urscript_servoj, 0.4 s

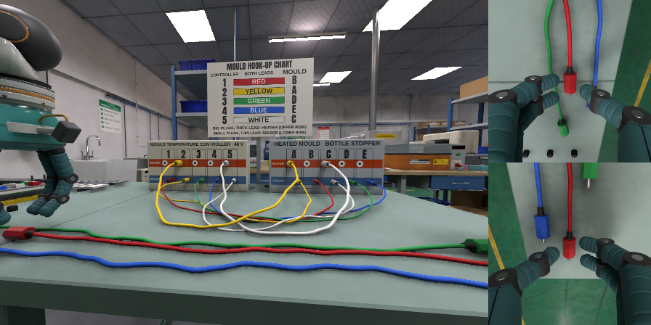R joints 97 110 -66 132 100 -84 44, 377 -367 43, 1 -9 -100, 100 5 0, 22, tips 0 -20 145, 12 19 146, -12 20 147. L joints 100 104 -66 131 99 -87 47, 392 340 44, 1 8 -100, -100 9 0, 23, tips 0 20 145, 12 -20 147, -12 -19 147. Torso joints 354. Base. Camera 182 6 123, 100 6 -5, 6 -100 0
servoj([1.7014, 1.9277, -1.1558, 2.3044, 1.7376, -1.4640, 0.7758]) # right
rq_move(210) # right
set_thumb([0.000, -0.020, 0.145]) # right
set_index([0.012, 0.019, 0.146]) # right
set_middle([-0.012, 0.020, 0.147]) # right
servoj([1.7451, 1.8138, -1.1543, 2.2787, 1.7293, -1.5138, 0.8234]) # left
rq_move(209) # left
set_thumb([0.000, 0.020, 0.145]) # left
set_index([0.012, -0.020, 0.147]) # left
set_middle([-0.012, -0.019, 0.147]) # left
set_torso([0.354])
set_base([0.000, 0.000, 0.0000])

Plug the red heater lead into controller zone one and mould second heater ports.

servoj([1.6728, 1.9261, -1.1731, 2.3005, 1.7140, -1.4304, 0.7679]) # right
rq_move(225) # right
set_thumb([0.000, -0.016, 0.144]) # right
set_index([0.012, 0.017, 0.146]) # right
set_middle([-0.012, 0.017, 0.146]) # right
servoj([1.7200, 1.8119, -1.1655, 2.2930, 1.7027, -1.4853, 0.8261]) # left
rq_move(213) # left
set_thumb([0.000, 0.019, 0.145]) # left
set_index([0.012, -0.019, 0.147]) # left
set_base([0.000, 0.000, -0.0001])
